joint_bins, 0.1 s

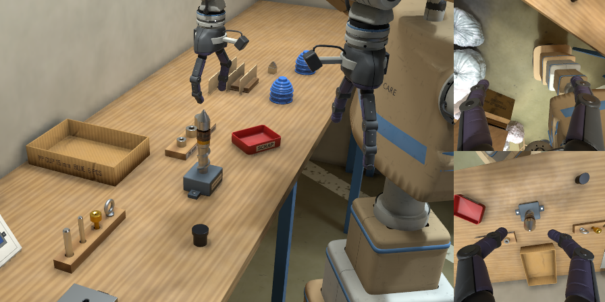R joints 133 -7 -129 62 -73 56 106, 448 -106 251, -1 0 -100, 67 74 0, 64, tips 0 -43 146, 0 38 147. L joints -11 146 51 114 -82 59 -119, 279 300 345, 0 0 -100, 0 -100 0, 126, tips 0 75 146, 0 -74 147. Torso joints 496. Base. Camera 596 1052 753, -14 -86 -49, -99 15 3

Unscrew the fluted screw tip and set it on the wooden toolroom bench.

119 133 135 130 127 115 142 122 128 123 128 128 127 128 128 128 128 128 128 128 128 255 128 128 128 128 128 128 128 128 128 128
